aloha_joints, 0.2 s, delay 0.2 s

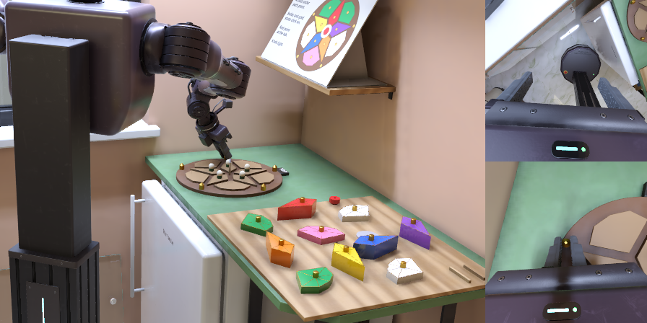R joints 68 9 -84 42 -55 -45 -36, 698 -147 29, 45 -31 -83, -57 -82 0, 14. L joints -8 139 43 124 -76 54 154, 358 218 415, 0 0 -100, 0 -100 0, 110. Torso joints 842. Base. Camera -1447 -762 755, 92 24 -32, 27 -96 5
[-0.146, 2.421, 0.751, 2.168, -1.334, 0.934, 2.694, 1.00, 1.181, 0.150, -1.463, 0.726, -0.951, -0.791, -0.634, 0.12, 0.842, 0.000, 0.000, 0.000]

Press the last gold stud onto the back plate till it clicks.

[-0.145, 2.420, 0.752, 2.169, -1.335, 0.935, 2.695, 1.00, 1.181, 0.155, -1.461, 0.737, -0.959, -0.795, -0.628, 0.24, 0.842, 0.000, 0.000, 0.000]
